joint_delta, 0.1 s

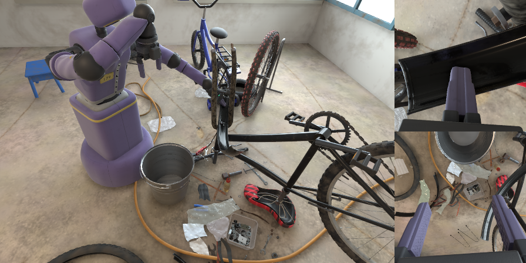R joints 129 10 -66 90 -72 115 -92, 377 19 780, 0 0 -100, 0 100 0, 68. L joints 34 54 -23 56 33 -33 0, 427 506 387, 44 42 -79, 4 -89 -45, 0. Torso joints 5. Camera 941 -456 1158, -43 59 -68, 79 61 3

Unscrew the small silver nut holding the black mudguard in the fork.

R500500500500500500500500 L526500495487513491479500
